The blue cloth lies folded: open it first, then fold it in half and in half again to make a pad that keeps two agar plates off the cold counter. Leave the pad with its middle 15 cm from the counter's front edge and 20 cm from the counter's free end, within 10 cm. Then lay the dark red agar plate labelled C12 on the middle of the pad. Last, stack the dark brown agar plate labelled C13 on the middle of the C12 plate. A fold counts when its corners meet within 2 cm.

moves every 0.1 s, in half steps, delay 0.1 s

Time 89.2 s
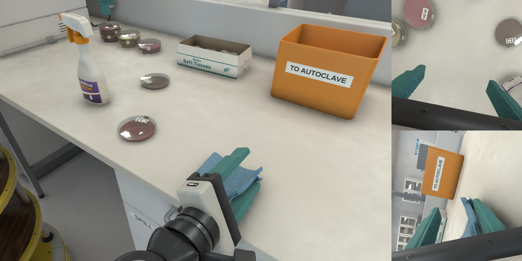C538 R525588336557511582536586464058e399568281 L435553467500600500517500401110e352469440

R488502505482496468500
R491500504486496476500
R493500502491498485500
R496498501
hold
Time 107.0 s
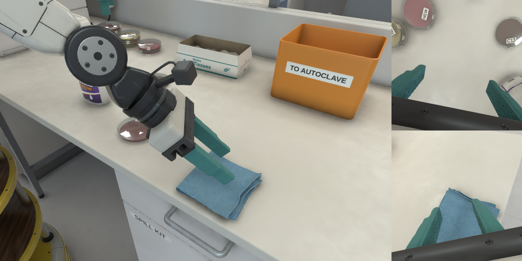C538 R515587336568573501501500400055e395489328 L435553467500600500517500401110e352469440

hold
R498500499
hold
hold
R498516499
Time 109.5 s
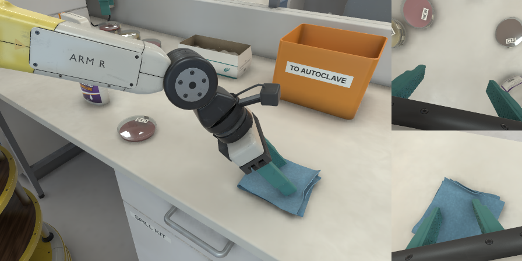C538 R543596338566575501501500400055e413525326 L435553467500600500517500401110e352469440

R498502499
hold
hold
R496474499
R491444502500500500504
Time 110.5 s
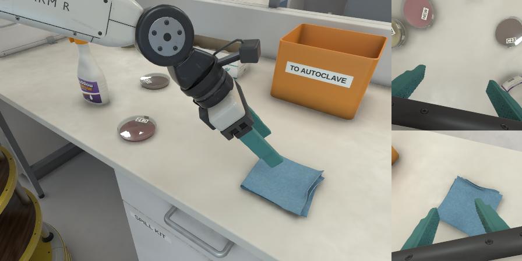C538 R535582343566575503505500400065e406508325 L435553467500600500517500401110e352469440

R404498549499490502507
R405498547501492502500
R407498548502490501507
R407498548500490500500
R407498548499490502507
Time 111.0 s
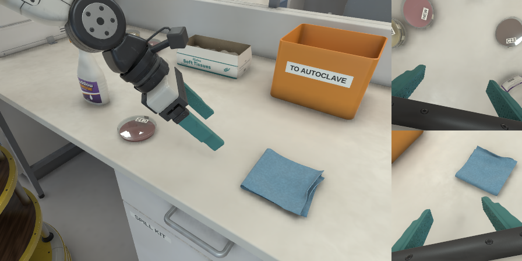C538 R508582357565575510515500401088e392485330 L435553467500600500517500401110e352469440

R408498550499490502500
R409498546499492502507
R407498548500492500500
R407500548500490500507
R409504548500490500500
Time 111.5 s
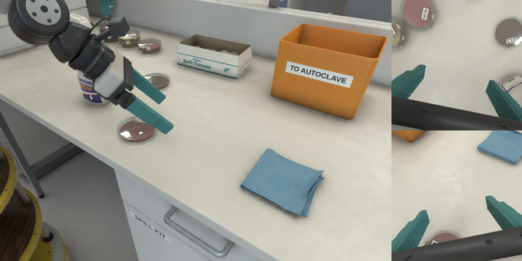C538 R483581370564575515523500403109e377472343 L435553467500600500517500401110e352469440

R418512543499492502500
R447530527
R479542509500498500500
R496530501
R499510498
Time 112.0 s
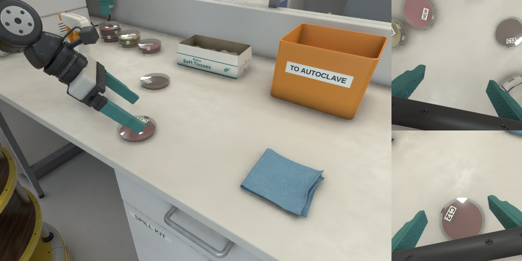C538 R469588378563575518528500404109e368469358 L435553467500600500517500401110e352469440

hold
hold
hold
R498498499
hold
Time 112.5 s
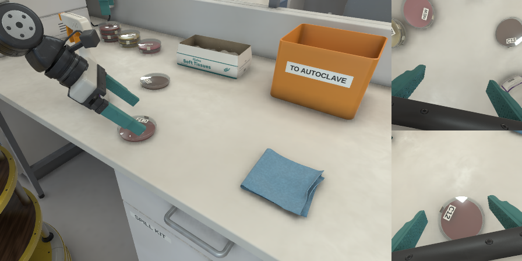C538 R469589378563575519528500404109e369470359 L435553467500600500517500401110e352469440

R498496499
hold
hold
hold
R497514497
R497530497e516522533
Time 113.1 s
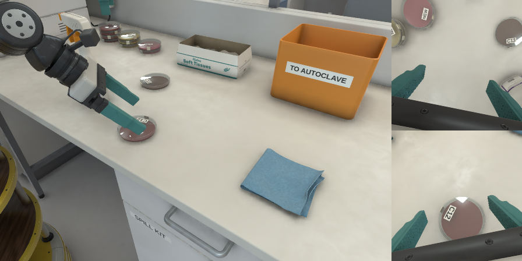C538 R469589378563575519528500404109e369470359 L435553467500600500517500401110e352469440

R497538497e519526538
R497534497
R499520498
hold
hold
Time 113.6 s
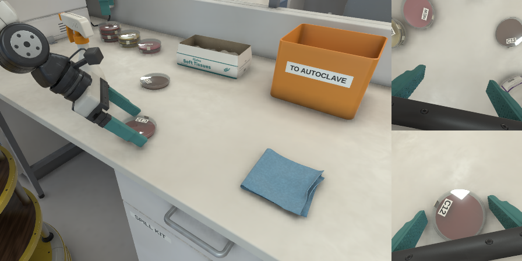C538 R469597378563575519528500404109e372475366 L435553467500600500517500401110e352469440

R497498497500500500495
hold
R498498499
R498498499
hold
R499498498500500500495
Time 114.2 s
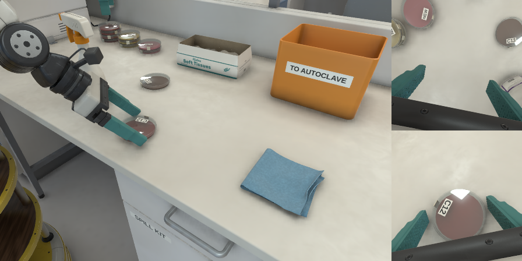C538 R469596378563575519528500404104e372475366 L435553467500600500517500401110e352469440

hold
R498500499500500500495
hold
R498498499500500500495
hold
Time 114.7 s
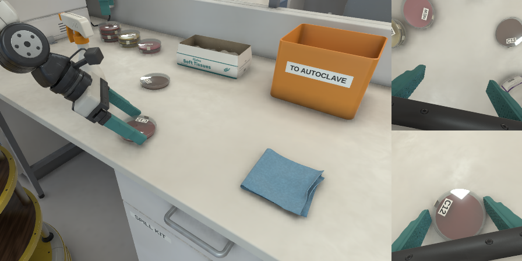C538 R469597378563576518528500404090e372475366 L435553467500600500517500401110e352469440

R499498498501500498495
hold
R496498499500500500500
hold
hold
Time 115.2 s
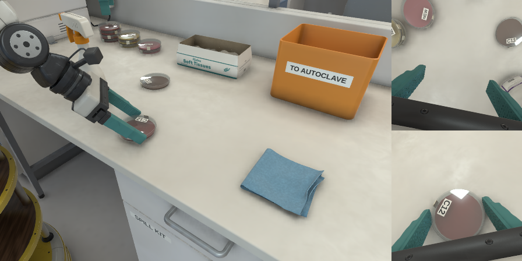C538 R469596378563575518528500404090e372475366 L435553467500600500517500401110e352469440

hold
R501470498
R505444495
R530444481500504500500
R561460466500506500500
R582478456500508500500
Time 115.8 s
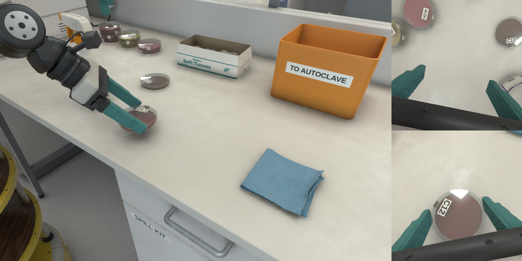C538 R472588376563575517527500404090e370470358 L435553467500600500517500401110e352469440

R588490451502508501500
R588496449502510501500
R590496449501510498500
R589498451501508498500
R589498451500508500500
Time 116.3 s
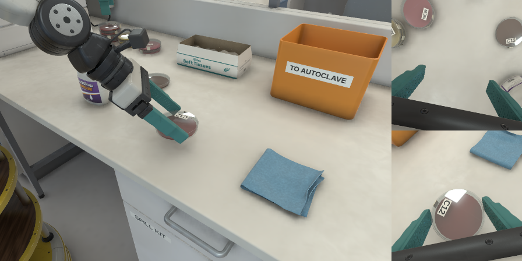C538 R493585365564576513519500402090e385478337 L435553467500600500517500401110e352469440

R588498449500510500500
R588498451501510498500
R589498453501508498500
R591498454501508498500
R589498451501510498500
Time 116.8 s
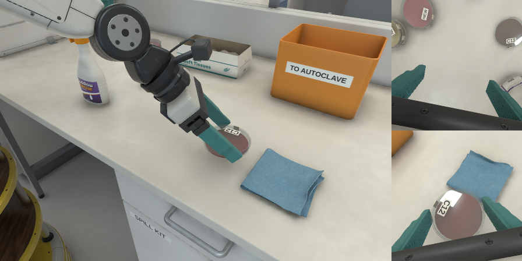C538 R521585350564576507510500401090e399496325 L435553467500600500517500401110e352469440

R587500453499510496500
R577512458499508496500
R564526467501506498500
R536534481501504498500
R510534494
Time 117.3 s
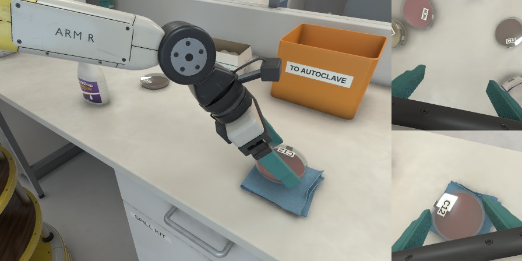C538 R543589338565576502503500400090e412523325 L435553467500600500517500401110e352469440

R498522499
R496516501498500499520
R496508501
R496500501
hold
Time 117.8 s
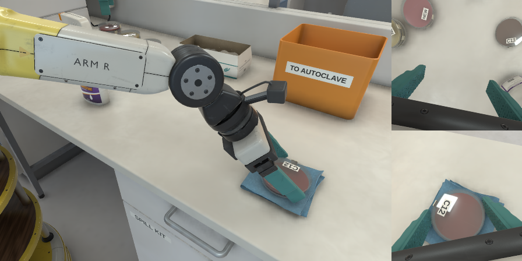C538 R545595337565576501502500400090e414528326 L435553467500600500517500401110e352469440

hold
hold
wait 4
R494498500
hold
hold
